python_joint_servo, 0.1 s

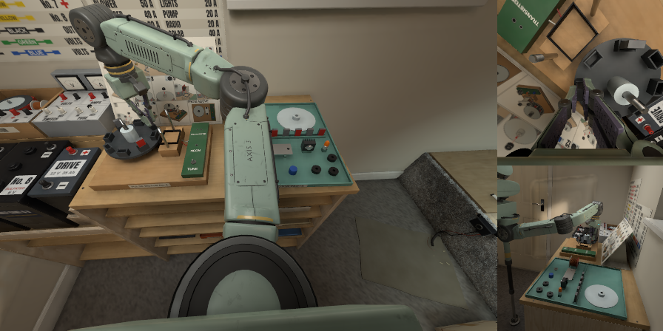R joints 7 105 -80 73 102 -103 23, 735 301 109, 0 0 -100, -72 70 0, 9. Torso joints 565. Base. Head -3 52. Camera 231 -4 468, 62 -4 -78, -6 -100 0
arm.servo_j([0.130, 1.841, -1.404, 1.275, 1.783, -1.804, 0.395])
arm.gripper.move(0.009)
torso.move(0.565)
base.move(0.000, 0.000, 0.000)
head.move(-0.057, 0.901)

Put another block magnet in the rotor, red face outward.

arm.servo_j([0.132, 1.845, -1.412, 1.276, 1.788, -1.797, 0.394])
arm.gripper.move(0.000)
head.move(-0.055, 0.899)
